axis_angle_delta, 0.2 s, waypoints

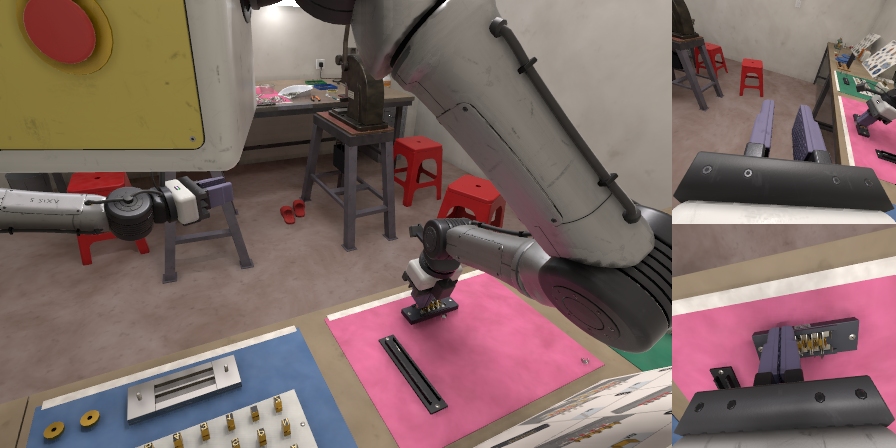R 231 -442 38, 23 8 -97, 32 -95 0, 1. L 371 -43 221, 56 -83 0, -83 -56 0, 24. Base. Camera -339 -189 554, 86 -11 -51, -10 -99 3

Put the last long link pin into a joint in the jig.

right position: 0.0 0.0 0.0; rotation: -0.24 -0.14 0.96 0.5; gripper: 1.5
left position: -0.1 0.0 0.0; rotation: -0.16 -0.39 -0.91 0.6
base: 0.0 0.0 0.0
